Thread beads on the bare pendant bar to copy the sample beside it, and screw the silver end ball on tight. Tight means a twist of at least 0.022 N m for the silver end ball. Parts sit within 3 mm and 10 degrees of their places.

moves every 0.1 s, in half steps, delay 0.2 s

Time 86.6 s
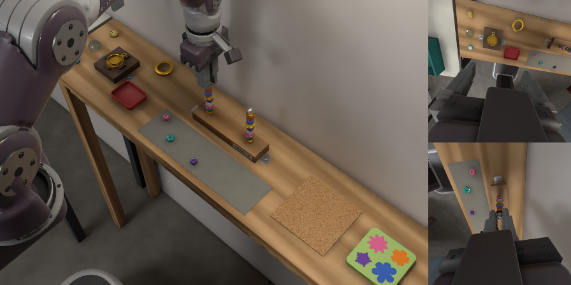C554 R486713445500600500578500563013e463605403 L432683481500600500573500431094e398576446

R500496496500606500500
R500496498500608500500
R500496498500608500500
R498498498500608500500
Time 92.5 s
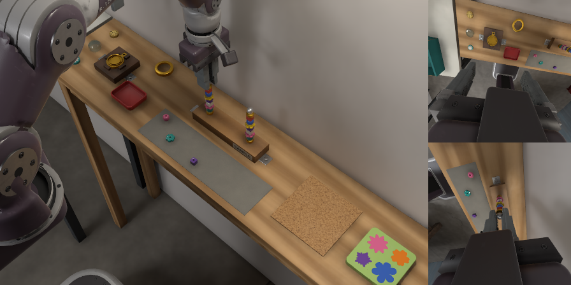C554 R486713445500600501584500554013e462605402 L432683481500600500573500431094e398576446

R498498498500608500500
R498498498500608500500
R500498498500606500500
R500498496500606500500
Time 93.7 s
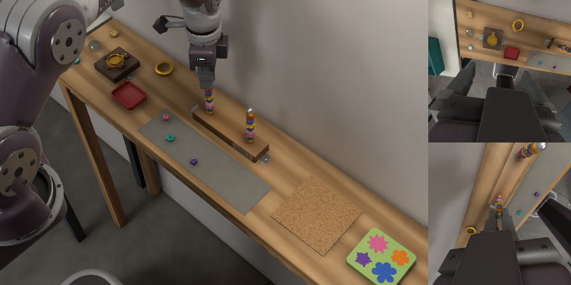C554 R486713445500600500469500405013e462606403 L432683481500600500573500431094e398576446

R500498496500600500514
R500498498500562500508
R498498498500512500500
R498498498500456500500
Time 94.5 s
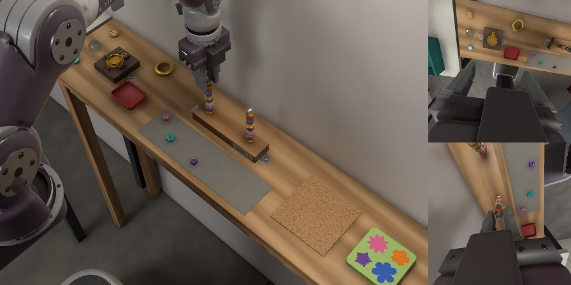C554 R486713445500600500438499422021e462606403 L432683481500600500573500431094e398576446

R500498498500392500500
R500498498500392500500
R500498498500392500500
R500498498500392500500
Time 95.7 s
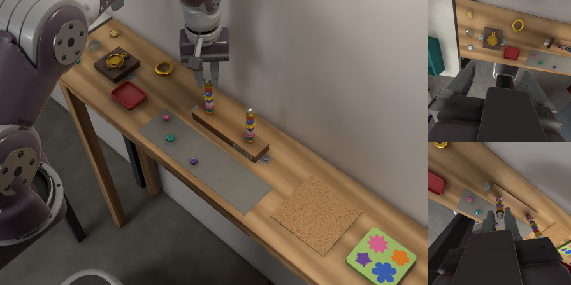C554 R486713445500600500598500522021e463605403 L432683481500600500573500431094e398576446

R500498498500392498500
R500498498500392500500
R500498498500400500500
R500500496500438500500
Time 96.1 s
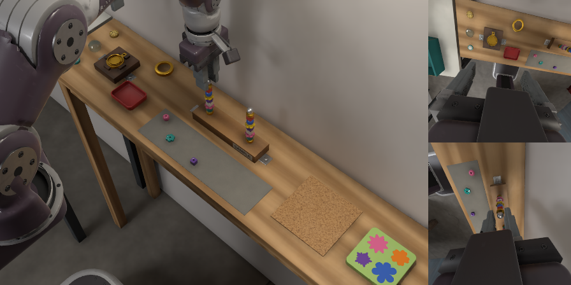C554 R486713445500600500550500586021e463605403 L432683481500600500573500431094e398576446

hold
R500498498
R500498498502500500479
R498498498
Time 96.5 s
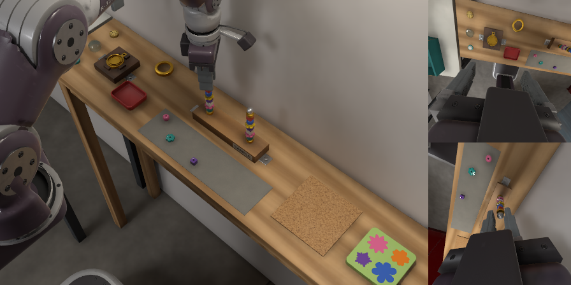C554 R486713445500600500514500599021e463605403 L432683481500600500573500431094e398576446

hold
hold
R500498498500508500500
R500498498500546500500
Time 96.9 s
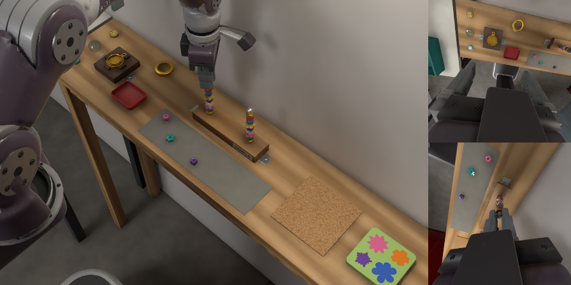C554 R486713445500600500514500599013e463605403 L432683481500600500573500431094e398576446

R498498498500586500500
R498498498500604500500
R498498498500608500500
R500498498500608500500
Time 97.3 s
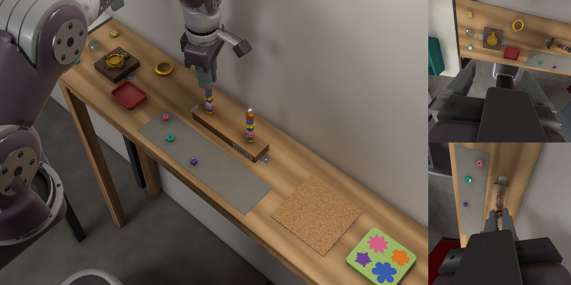C554 R486713445500600500555500583013e463605403 L432683481500600500573500431094e398576446

R500498498500608500500
R500498498500608500500
R500498498500608500500
R498498498500608500500
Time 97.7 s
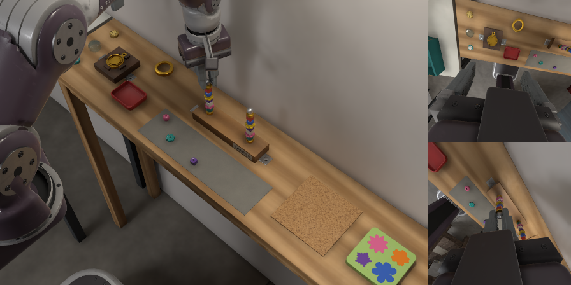C554 R486713445500600500599500516013e463605403 L432683481500600500573500431094e398576446

R498498498500608500500
R500498496500606500500
R500498496500606500500
R498498498500608500500
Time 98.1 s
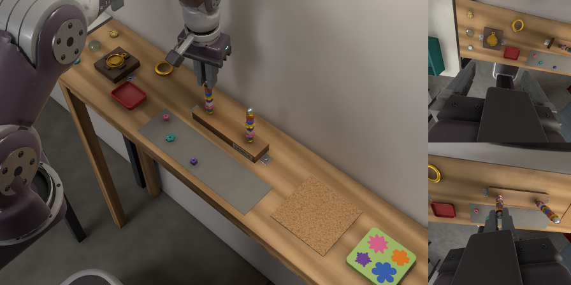C554 R486713445500600500579500439013e463605403 L432683481500600500573500431094e398576446

R498498498500608500500
R500496498500608500500
R500496496500608500500
R500496498500608500500
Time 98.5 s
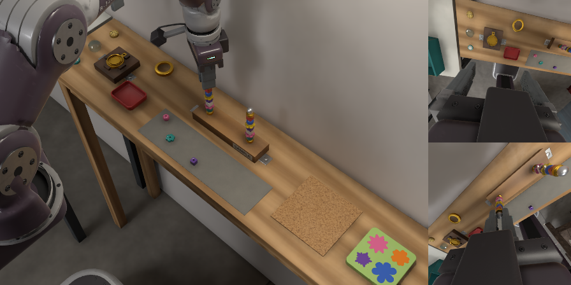C554 R486713445500600500510500400013e463605403 L432683481500600500573500431094e398576446

R500498498500608500500
R500498498500608500500
R500498498500602500500
R498498498500564500500
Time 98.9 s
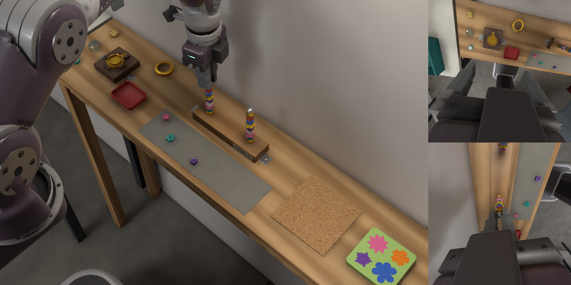C554 R486713445500600500434500425014e463605403 L432683481500600500573500431094e398576446

hold
hold
hold
R500498496500500500521
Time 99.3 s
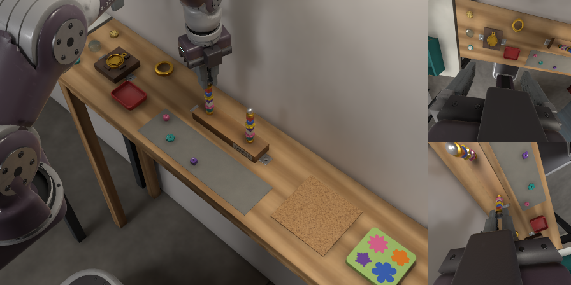C554 R486713445500600500411500455013e463605403 L432683481500600500573500431094e398576446

hold
hold
hold
R498490498
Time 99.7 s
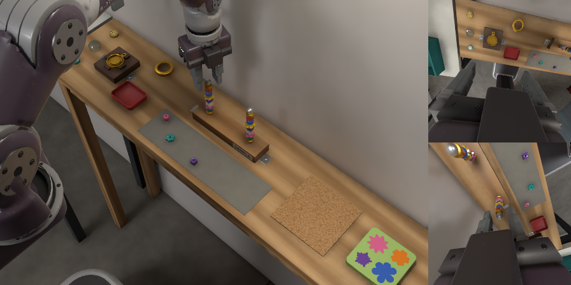C554 R486713445500600500411500455034e463605403 L432683481500600500573500431094e398576446

R498478498
R491456493500492500500
R483432481500476500500
R469428464500466500526
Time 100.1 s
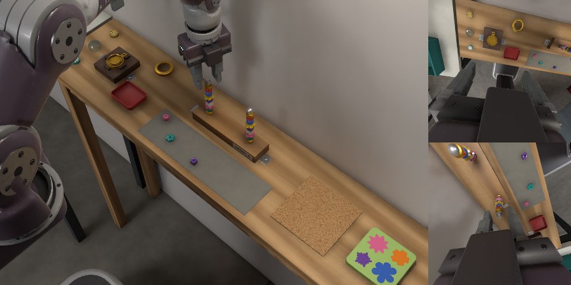C554 R486710445500600500411500454034e462601402 L432683481500600500573500431094e398576446

R454444445500462500500
R443464436498462500500
R439482432498462500500
R445494440498462500500
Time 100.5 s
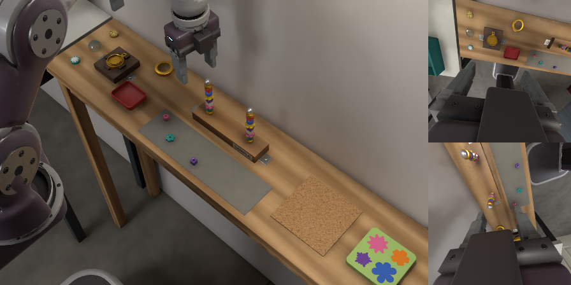C554 R478697436500600501425501434060e456585395 L432683481500600500573500431094e398576446

R459498455498462502500
R476498472498470502500
R489498487
hold
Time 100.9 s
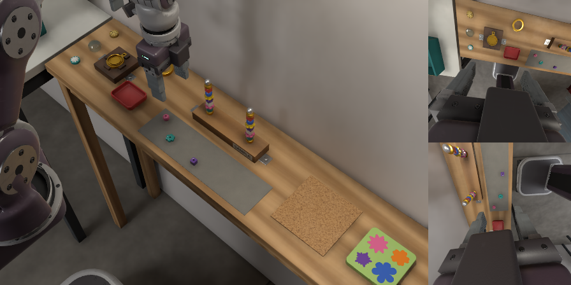C554 R468696425500600500446500416060e451580391 L432683481500600500573500431094e398576446

R498500498500500500500
hold
hold
hold
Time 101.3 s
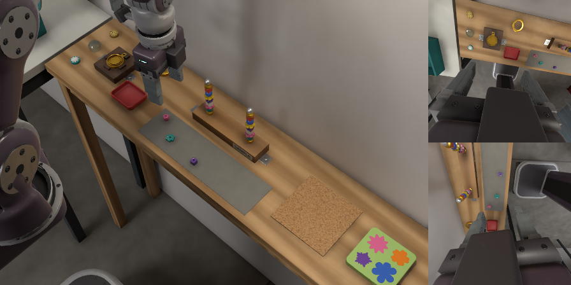C554 R467696425500600500449500414060e451580391 L432683481500600500573500431094e398576446

R500498498
hold
R500498498
hold
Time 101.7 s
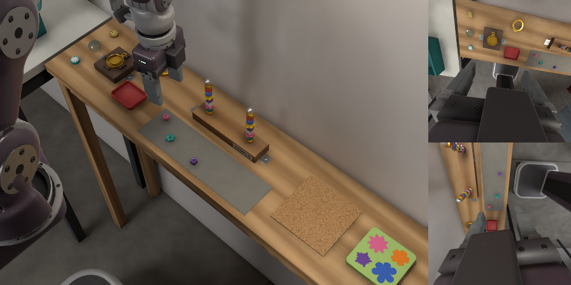C554 R467696425500600500449500414060e451580391 L432683481500600500573500431094e398576446

hold
hold
hold
hold
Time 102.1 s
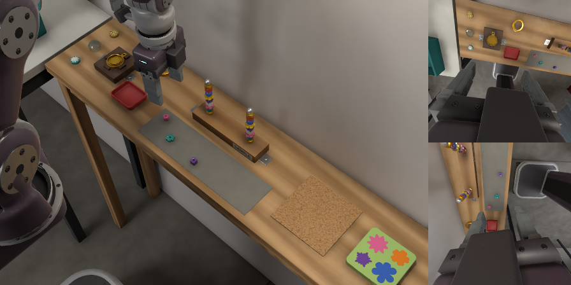C554 R468696425500600500449500414060e451579391 L432683481500600500573500431094e398576446

done
